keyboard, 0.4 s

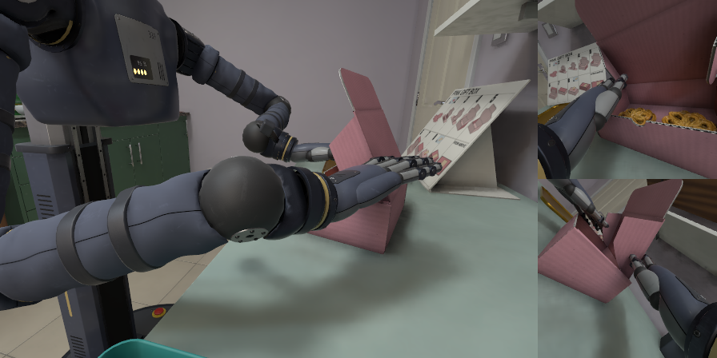R 154 159 327, 64 73 21, 56 -64 53, 29, tips 51 105 74, 27 144 94, 4 153 102, -18 145 98, -40 124 85. L 162 169 540, 49 78 -40, -87 48 -14, 29, tips 56 -104 74, 26 -143 98, 5 -153 102, -18 -144 98, -39 -121 88. Base. Camera 1011, 0 27 96, 100 -1 0

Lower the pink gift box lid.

R> d14 f2 s5 L> d14 r1 s4 q1 x1 index 0 0 -1 little -1 -2 -3
